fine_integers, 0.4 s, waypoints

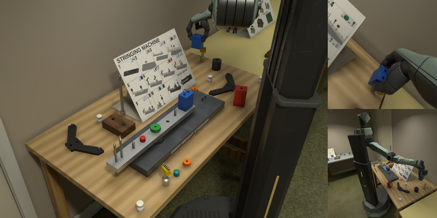R 144 -744 172, 0 0 -100, 91 -41 0, 48, tips 19 23 148, 30 89 150, 9 90 150, -13 52 67. Base. Camera 209 894 895, 6 -80 -59, -100 -7 1
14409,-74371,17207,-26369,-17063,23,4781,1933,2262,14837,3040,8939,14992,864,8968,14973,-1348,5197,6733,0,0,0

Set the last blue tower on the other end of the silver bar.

14407,-74275,27420,-26379,-17064,31,3327,2251,5511,14004,2871,7239,14654,805,7357,14514,-1347,5206,6735,3,1,5
